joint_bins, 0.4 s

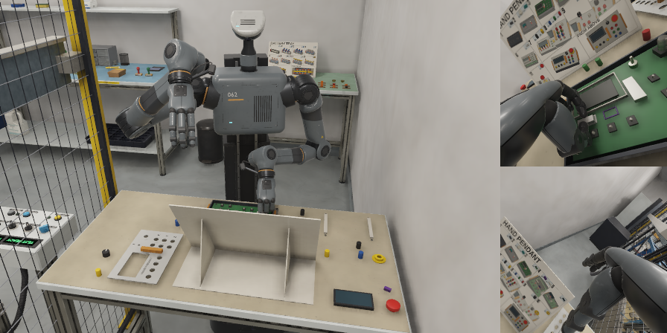R joints 60 55 -18 115 61 -110 49, 570 -206 449, 0 0 -100, 100 0 0, 96, tips 17 -13 122, 29 106 123, 6 107 125, -18 107 121. L joints -11 22 -59 127 -29 -81 56, 349 27 25, 1 0 -100, -100 3 -1, 0, tips 17 -33 107, 25 -54 109, 6 -45 64, -14 -43 56. Torso joints 695. Camera 1590 -121 863, -89 7 -45, 8 100 0

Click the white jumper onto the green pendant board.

128 128 128 128 128 128 128 255 128 128 128 128 128 128 128 128 128 128 128 128 128 128 128 128 128 128 128 13 128 132 128 128 125 128 128 128 128 128 129 128 128
